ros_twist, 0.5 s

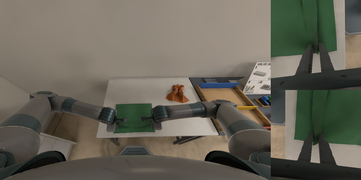R 352 -129 20, 13 0 -99, 99 1 13, 17. L 343 143 18, 13 0 -99, -99 -2 -13, 17. Base. Head 0 52. Camera 130 0 717, 61 0 -79, 0 -100 0

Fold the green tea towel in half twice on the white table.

right_twist: {linear: {x: -0.061, y: -0.002, z: 0.027}, angular: {x: 0.00, y: 0.23, z: 0.01}}
right_gripper: {position: 0.022}
left_twist: {linear: {x: -0.063, y: -0.002, z: 0.025}, angular: {x: 0.00, y: 0.23, z: 0.00}}
left_gripper: {position: 0.022}
cmd_vel: {linear: {x: 0.000, y: 0.000}, angular: {z: 0.000}}
head: {pan: 0.00, tilt: 0.00}
